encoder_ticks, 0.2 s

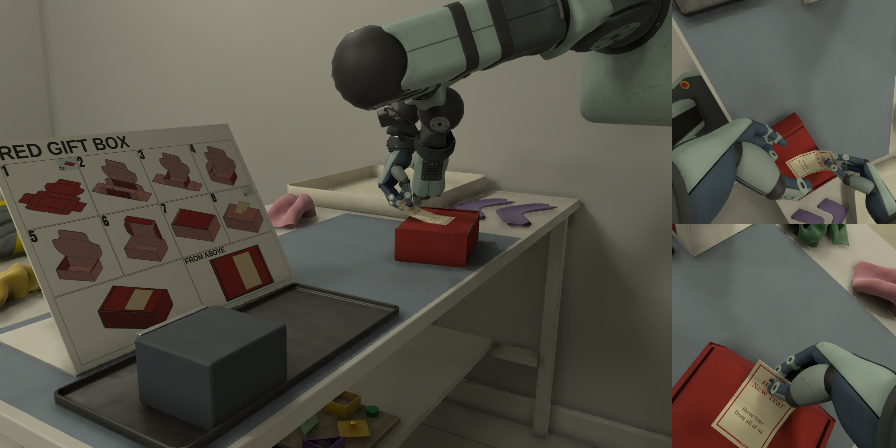R joints 98 -1 40 59 34 -40 -21, 509 -14 870, -68 10 -73, 73 25 -64, 0, tips 13 33 104, 20 43 105, 5 42 105, -8 35 49. L joints 60 60 102 137 50 34 98, 408 95 941, 65 -72 -24, 17 -18 97, 35, tips 12 -6 104, 12 -72 105, 5 -37 62, -8 -34 55. Torso joints 786. Base. Camera -219 1002 1123, 66 -72 -23, -74 -67 1
3158,2034,2505,2722,2437,1596,1811,0,13,33,104,20,43,105,5,42,105,-8,35,49,2725,2727,3212,3608,2613,2430,3168,35,12,-6,104,12,-72,105,5,-37,62,-8,-34,55,786,0,0,2048

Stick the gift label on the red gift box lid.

3174,2034,2507,2731,2448,1578,1815,0,14,40,102,19,39,104,5,39,104,-8,35,49,2725,2727,3212,3608,2612,2430,3168,35,12,-7,104,13,-73,106,5,-37,61,-8,-34,55,786,0,0,2048
